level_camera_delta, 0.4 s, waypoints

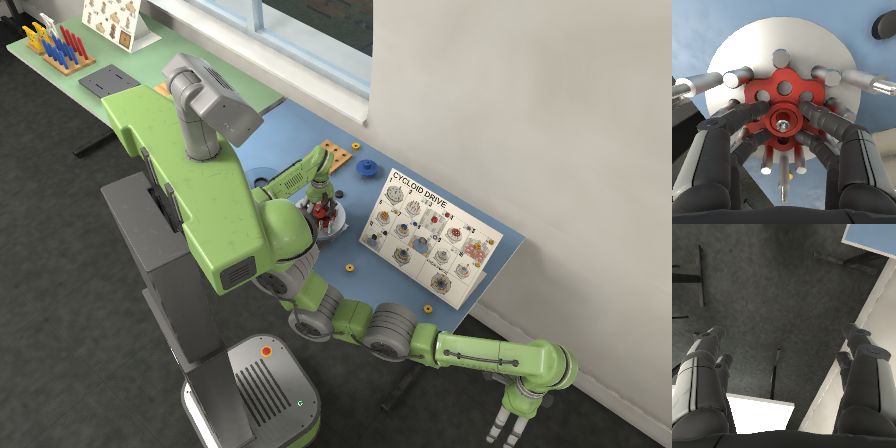R 420 1117 377, 0 100 0, 43 0 90, 126, tips 18 -74 147, 18 74 147, -18 74 147, -18 -74 147. L -8 1367 1147, 0 100 0, 89 0 46, 32, tips 19 24 146, 18 -24 146, -18 -22 146, -18 22 146. Base. Camera 1462, 3 78 63, 100 -4 0

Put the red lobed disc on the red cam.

R500500500501500500500 L501465501501501500503t500501500i500499500m500499500r500501500 B500499500
